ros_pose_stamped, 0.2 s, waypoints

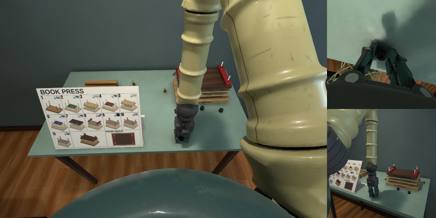R 466 -201 22, 0 0 -100, -19 -98 0, 36. Head -14 52. Camera 124 -19 722, 60 -15 -78, -25 -97 0
pose: {position: {x: 0.4656, y: -0.2006, z: 0.0215}, orientation: {x: 0.995, y: -0.096, z: -0.001, w: 0.002}}
gripper: {position: 0.0355}
head: {pan: -0.251, tilt: 0.902}

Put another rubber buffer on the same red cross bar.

pose: {position: {x: 0.4652, y: -0.2007, z: 0.0217}, orientation: {x: 0.996, y: -0.094, z: 0.002, w: 0.001}}
gripper: {position: 0.0004}
